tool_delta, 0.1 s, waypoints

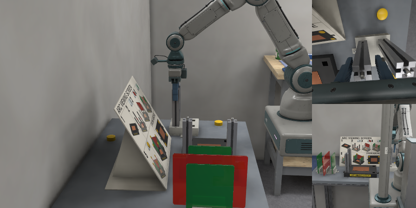R 74 455 1575, 0 100 0, 12 0 99, 46. Base. Camera 619, 0 30 96, 100 2 0

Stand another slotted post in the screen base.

R500497499500501500454 B501500500
